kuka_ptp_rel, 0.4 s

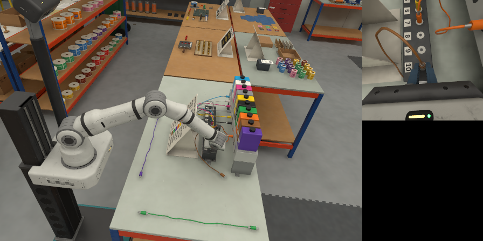R joints -10 62 68 45 52 -108, 732 241 76, 1 57 -82, 100 -2 0, 15. Torso joints 604. Base. Camera 568 -785 1066, -2 78 -62, 99 8 7

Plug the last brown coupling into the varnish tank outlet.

PTP_REL {A1 -0.04, A2 0.08, A3 -0.22, A4 -0.29, A5 0.16, A6 0.57}
GRIP(29.5)
